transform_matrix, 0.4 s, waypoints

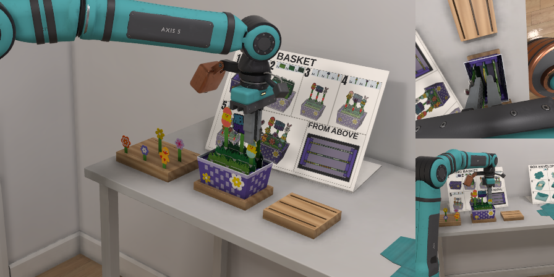R 420 -572 153, 1 0 -100, -92 39 -1, 10. Camera -977 -875 735, 89 26 -38, 29 -96 3
matrix: -0.392 -0.920 0.006 0.420 -0.920 0.392 0.000 -0.572 -0.002 -0.006 -1.000 0.153; gripper: 0.010

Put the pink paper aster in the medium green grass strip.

matrix: -0.389 -0.921 -0.004 0.447 -0.921 0.389 0.006 -0.492 -0.004 0.006 -1.000 0.175
